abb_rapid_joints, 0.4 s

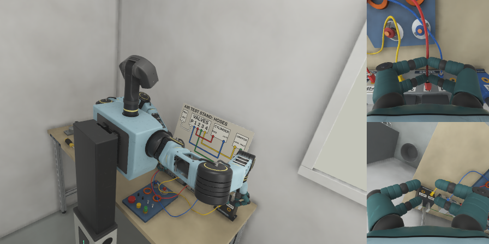R joints 58 122 -67 132 -81 76 73, 270 -450 221, 0 0 -100, -50 87 0, 22, tips 19 -19 109, 19 19 109, -19 19 109, -19 -19 109. L joints 91 18 -115 119 75 -69 14, 314 16 90, 5 0 -100, 1 100 0, 0, tips 19 6 110, 19 -8 110, -19 -8 110, -19 8 110. Torso joints 828. Base. Camera -439 -681 856, 72 57 -39, 66 -73 15
T_ROB_R: MoveAbsJ [58.1,121.7,-66.5,131.8,-81.0,76.1,72.7], vmax, fine, tool0;
T_ROB_R: g_MoveTo 21.7;
T_ROB_R: Set_thumb [18.6,-18.8,108.9];
T_ROB_R: Set_index [18.6,19.1,109.2];
T_ROB_R: Set_middle [-18.6,19.0,109.0];
T_ROB_R: Set_ring [-18.6,-19.1,109.3];
T_ROB_L: MoveAbsJ [90.8,18.2,-114.8,119.3,74.8,-68.9,13.9], vmax, fine, tool0;
T_ROB_L: g_MoveTo 0.0;
T_ROB_L: Set_thumb [18.6,5.9,110.0];
T_ROB_L: Set_index [18.6,-7.8,109.9];
T_ROB_L: Set_middle [-18.6,-7.7,110.0];
T_ROB_L: Set_ring [-18.6,7.5,109.9];
Set_torso [828.2];
Set_base [0.0,0.0,0.0];

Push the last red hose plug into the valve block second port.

T_ROB_R: MoveAbsJ [58.1,121.7,-66.7,131.8,-81.1,75.9,72.7], vmax, fine, tool0;
T_ROB_R: g_MoveTo 22.2;
T_ROB_R: Set_thumb [18.6,-18.9,108.9];
T_ROB_R: Set_index [18.6,19.7,109.3];
T_ROB_R: Set_middle [-18.6,18.6,109.3];
T_ROB_R: Set_ring [-18.6,-18.8,109.5];
T_ROB_L: MoveAbsJ [85.5,15.8,-118.9,113.9,68.8,-65.2,13.7], vmax, fine, tool0;
T_ROB_L: Set_thumb [18.6,1.9,107.1];
T_ROB_L: Set_index [18.6,-1.8,105.9];
T_ROB_L: Set_middle [-18.6,-1.7,105.9];
T_ROB_L: Set_ring [-18.6,1.5,105.9];
Set_base [0.0,0.1,0.0];
